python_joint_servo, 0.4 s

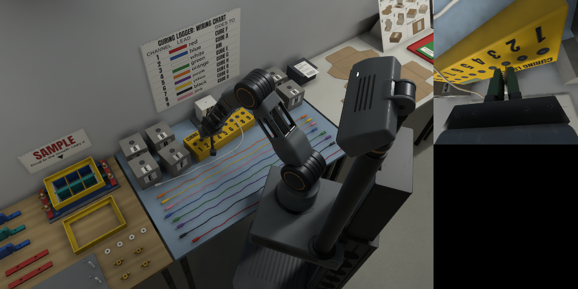R joints 20 35 118 -88 16 115, 488 -214 101, 30 -41 -86, 78 62 -2, 10. Torso joints 549. Base. Camera 79 667 1242, 24 -57 -78, -94 -34 -4
arm.servo_j([0.352, 0.618, 2.052, -1.530, 0.286, 2.003])
arm.gripper.move(0.010)
torso.move(0.549)
base.move(0.000, 0.000, 0.000)

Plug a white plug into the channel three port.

arm.servo_j([0.352, 0.645, 2.047, -1.603, 0.286, 2.078])
arm.gripper.move(0.000)
